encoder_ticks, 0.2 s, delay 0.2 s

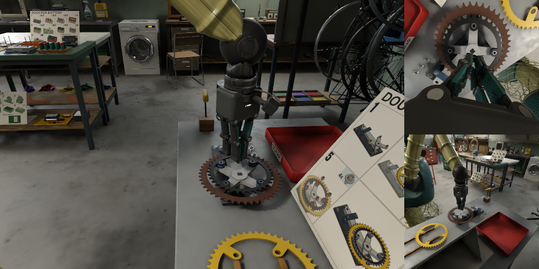R joints 156 -4 -41 118 24 -49 -121, 541 -509 995, 0 0 -100, -92 39 0, 8. Torso joints 506. Base. Camera 75 -714 1312, 74 47 -48, 53 -85 0
3828,2003,1586,3391,2322,1492,673,8,506,0,0,2048

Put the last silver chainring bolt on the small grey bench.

3684,1927,1490,3297,2497,1384,1134,7,505,0,0,2048
